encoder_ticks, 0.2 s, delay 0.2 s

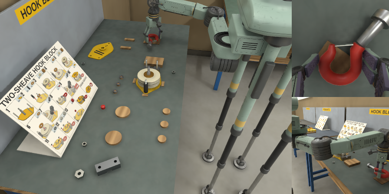R joints 89 97 -84 82 -84 97 -133, 618 -430 878, 0 0 -100, 80 60 0, 88. Torso joints 617. Base. Camera 421 901 1603, 13 -72 -68, -98 -18 0
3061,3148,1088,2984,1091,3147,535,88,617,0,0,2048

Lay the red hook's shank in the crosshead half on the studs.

3107,3182,1142,3178,1153,3168,695,72,618,0,0,2048
